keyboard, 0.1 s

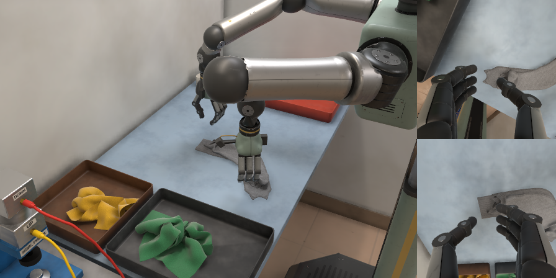R 0 813 1336, 0 100 0, 88 0 -47, 35, tips 0 -27 145, 23 26 146, 0 26 146, -23 26 146. L 115 823 1028, -1 100 0, -7 0 100, 36, tips 0 28 145, 23 -26 147, 0 -26 146, -23 -26 147. Base. Camera 933, 0 56 83, 100 0 0

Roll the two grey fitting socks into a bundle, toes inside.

R> a2 f1 L> a2 f1 x1
